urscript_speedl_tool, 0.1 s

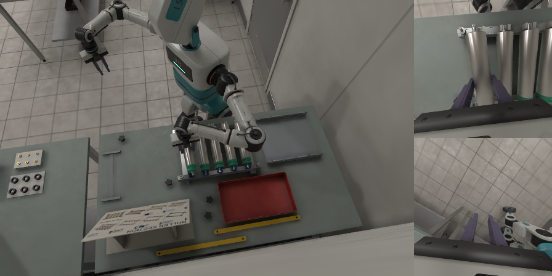R -604 1109 969, 1 100 1, 83 -1 56, 30. L -109 1162 495, 0 100 0, 97 0 23, 49. Base. Camera 2127, -1 90 43, 100 1 0

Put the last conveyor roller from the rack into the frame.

speedl(in_tool([0.000, 0.000, 0.000, 0.00, 0.00, 0.00]), a=5) # right
rq_move(195) # right
speedl(in_tool([0.020, 0.006, 0.095, 0.01, -0.08, 0.18]), a=5) # left
rq_move(176) # left
set_base([0.000, 0.000, 0.00])
